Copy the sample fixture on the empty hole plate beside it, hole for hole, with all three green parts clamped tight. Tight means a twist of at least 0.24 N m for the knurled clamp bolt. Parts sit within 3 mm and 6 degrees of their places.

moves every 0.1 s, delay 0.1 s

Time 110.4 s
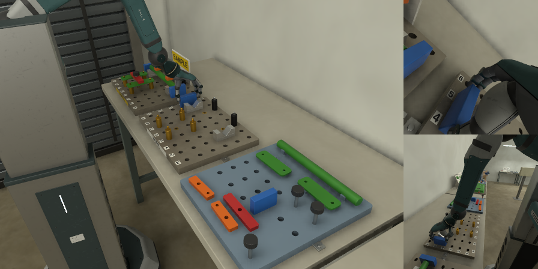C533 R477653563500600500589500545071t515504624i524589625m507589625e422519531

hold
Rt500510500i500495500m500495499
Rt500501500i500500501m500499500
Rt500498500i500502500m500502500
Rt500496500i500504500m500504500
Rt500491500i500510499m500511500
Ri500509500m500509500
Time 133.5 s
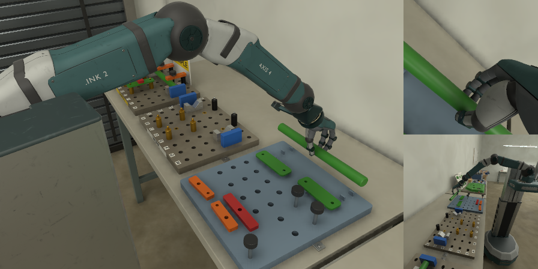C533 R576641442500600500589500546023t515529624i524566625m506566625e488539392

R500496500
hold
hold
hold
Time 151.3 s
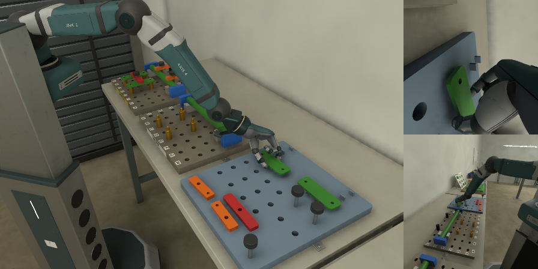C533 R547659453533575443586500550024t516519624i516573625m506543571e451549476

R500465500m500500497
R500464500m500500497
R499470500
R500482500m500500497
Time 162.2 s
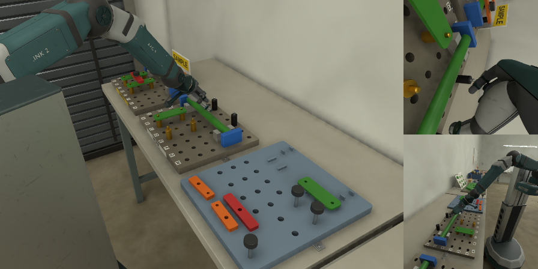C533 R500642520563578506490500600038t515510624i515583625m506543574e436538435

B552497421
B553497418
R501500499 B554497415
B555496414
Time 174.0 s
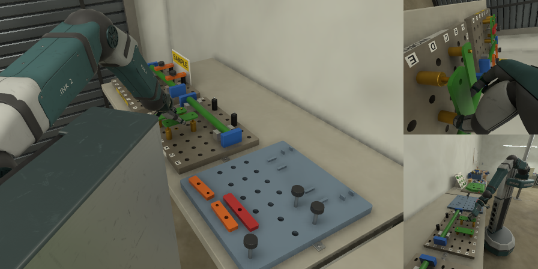C533 R472647504556577531454498589024t515522624i515575625m506545563e445541402

hold
hold
R499500500
R499501500500500501500
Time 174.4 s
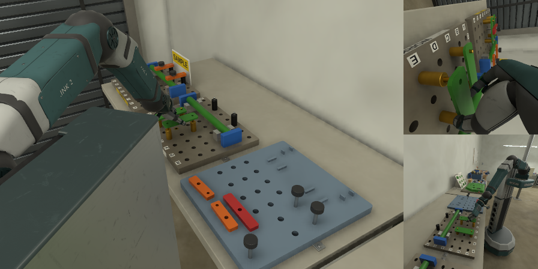C533 R472647503556577531454498589024t515522624i515575625m506545563e445542402

R499504500
R500506499
R500507499500500500500
R500506499
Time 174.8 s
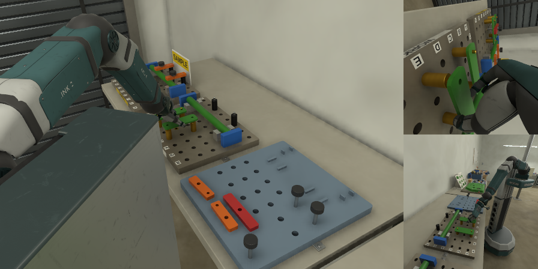C533 R471649503556577531454497589024t515522624i515575625m506545563e445543403

R500506500
R500506500
hold
hold
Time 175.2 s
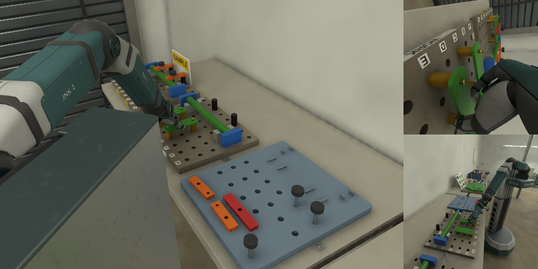C533 R472652503556577531454497589023t515522624i515575625m506545563e445546403

Rt502518496
hold
R499500500t502514497i502486497
Rt500505499i500495499
R500499499t500499500i500501500
Rt500497500i500503500
Rt500495500i500505500
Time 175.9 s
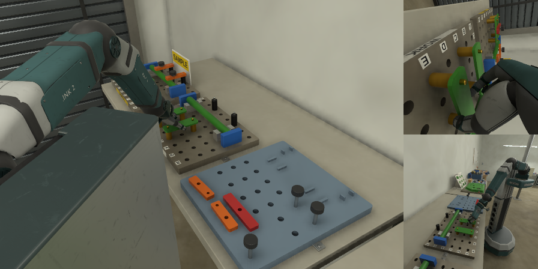C533 R471652503556577531454497589025t515521624i515576625m506545563e445546403

Rt500490500i500507500m500499505
Rt500493500i500504500m500498507
Ri500501500m500498508
R500498500m500500506
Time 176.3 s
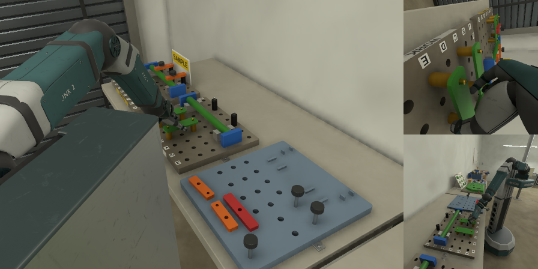C533 R472652503556577531454497589036t515512624i515583625m506544567e445546403

R499488499
R499477498500501501500m500500502
R499474493499502502500
R498480487499503504500m500500501
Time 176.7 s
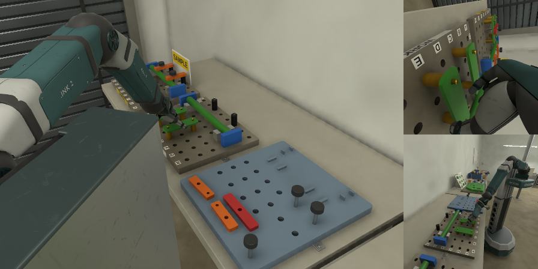C533 R471647503555577531454497589037t515511624i515582625m506544573e445541402

R497490479498505507500
R496498472498507509500
R495502465497510511500
R495503459497511513500
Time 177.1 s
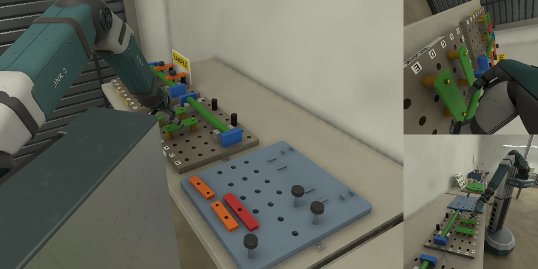C533 R470642495550582526461495592037t515511624i515582625m506544574e445531399

R494504456497512513500
R494505455496513513500
R494505455496513514500
R494504455496514513500
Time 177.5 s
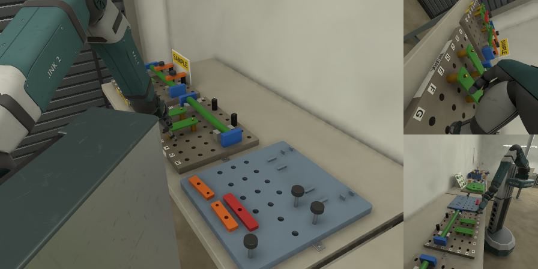C533 R467644476537592515478493597037t515511624i515582625m506544574e446522395

R494504456497514513500
R494504456497514512500
R494505456496514512500
R494505456496514512500
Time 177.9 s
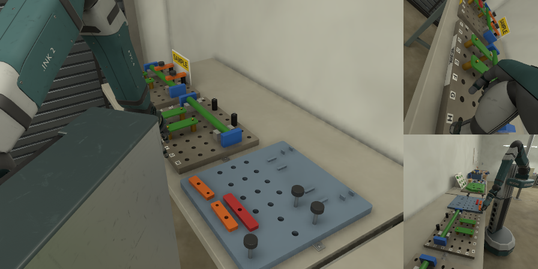C533 R463646457522598505499495600037t515511624i515582625m506544574e446515391

R494505457497515511500
R495505458497515511500
R496504464497513509500
R496503471497510507500
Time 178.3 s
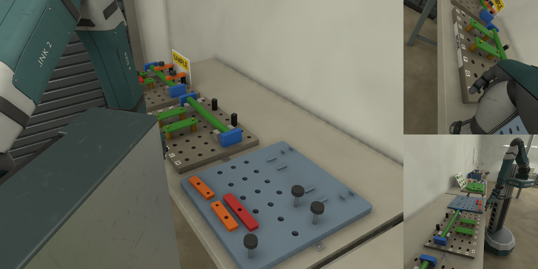C533 R460648439505600498521501598037t515511624i515582625m506544574e448510388

R498502484498506504500
R499501494
hold
hold
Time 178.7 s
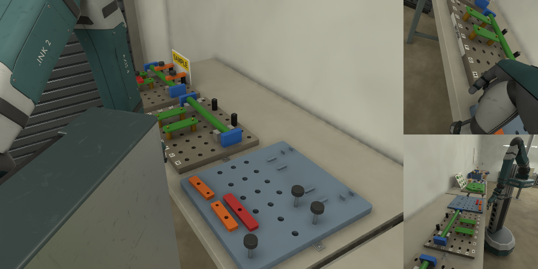C533 R459649431498600495530505595037t515511624i515582625m506544574e449509387

hold
Rt500498500i501503500m500500504
Rt500491501i503511501m499505522
Rt500483500i505518500m498528543
Rt501480498i506516499m497551543
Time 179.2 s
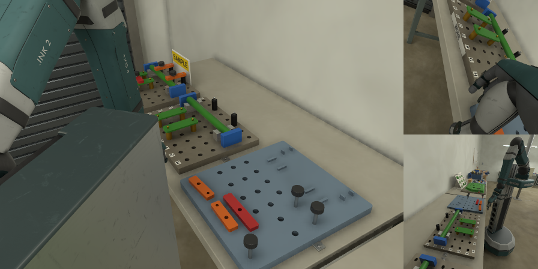C533 R459649431498600495530506595042t515508625i516587626m507544582e449509386

Ri506510499m500549526
Ri504506499m503536507
Rm503518500
hold
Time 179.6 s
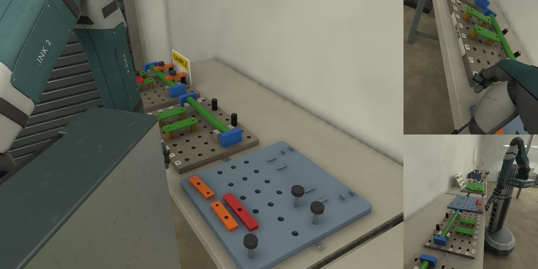C533 R459649431498600495530506595096t516489623i523604625m505598626e449509386

hold
hold
B500500499
B502500493
B504500483
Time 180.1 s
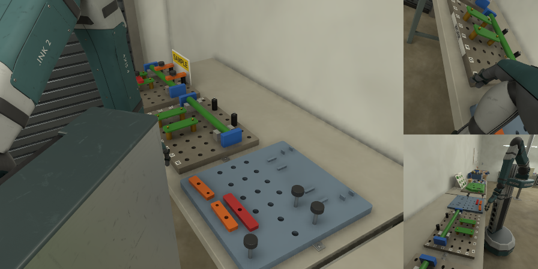C533 R459649431498600495530506595096t516488623i524605624m507606625e449509387

B507500470
R501500500 B510500459
B513499449
B515499440
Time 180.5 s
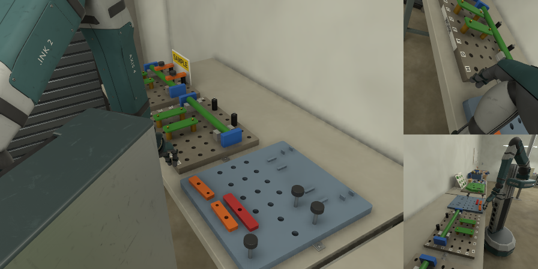C533 R466649430498600495538505592096t516488623i524605624m507606625e452509387

B517499433
B518499427
B519499423
R501500500 B520499419
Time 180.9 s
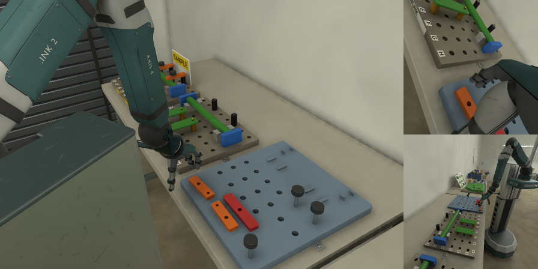C533 R481649427497600495555506584096t516488623i524605624m507606625e459509386

B521498419
B520499420
B519499424
B517499429
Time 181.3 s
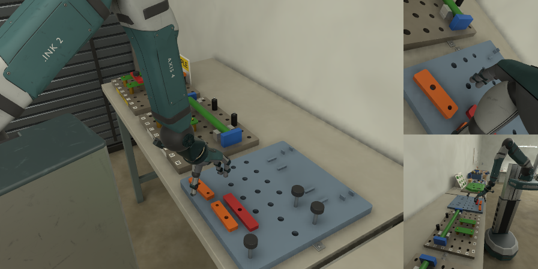C533 R498649418496600496573506568096t516488623i524605624m507606625e468509384

B516499434
B514499443
B512499452
B509499463
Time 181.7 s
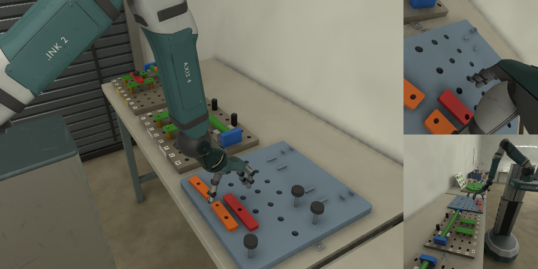C533 R512649407495600497585506552096t516488623i524605624m507606625e476509380

R499500500 B506500475
B503500487
hold
R500499500
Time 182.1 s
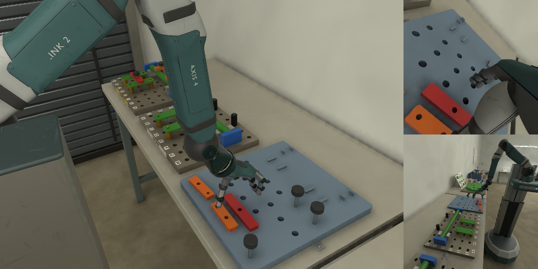C533 R515649404495600497589506546096t516488623i524605624m507606625e477509379

hold
hold
hold
hold
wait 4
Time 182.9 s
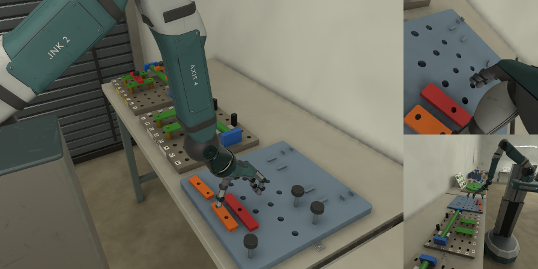C533 R515649404495600497588506546096t516488623i524605624m507606625e477509379

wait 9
R500501500t499516502i500491501m500490500
R501503500t499518502i500488501m500488500
R501504500t500515501i500488500m500488500
R501504501t500511500i500489500m500488500
R501504501t500512500i500489500m500488500
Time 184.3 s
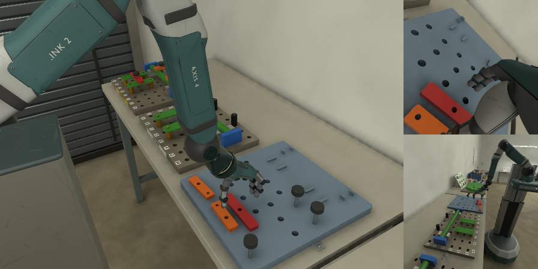C533 R516650404495600497589506546072t515506625i524592625m507593625e478510380

R501504500t500513500i500489500m500488500
R501504500t500511500i500489500m500488500
R501504500t500502500i500489500m500489500
R501504500t500502500i500495500m500495500
